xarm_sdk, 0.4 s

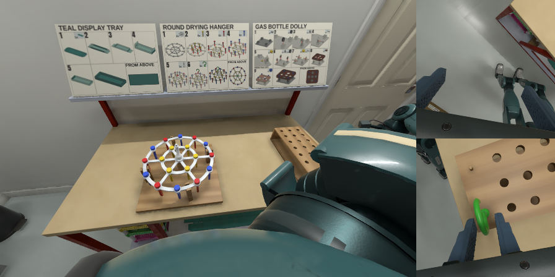R 43 -721 983, 19 27 -94, 81 -59 0, 28. L 406 398 1162, 0 0 -100, 0 -100 0, 110. Base. Head -37 42. Camera 96 -51 1414, 59 -45 -67, -61 -79 0
right.set_servo_cartesian([42.7, -720.6, 983.4, -179.8, -19.4, 54.0])
right.set_gripper_position(214)
left.set_servo_cartesian([405.7, 398.1, 1161.9, -180.0, 0.0, 0.1])
left.set_gripper_position(850)
base.move(0.0, 0.0, 0.0)
head.move(-37.4, 41.7)

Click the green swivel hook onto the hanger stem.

right.set_servo_cartesian([50.6, -710.2, 949.3, -179.9, -19.5, 53.6])
left.set_servo_cartesian([405.8, 398.1, 1161.8, -180.0, 0.0, 0.1])
base.move(0.1, 0.1, 0.0)
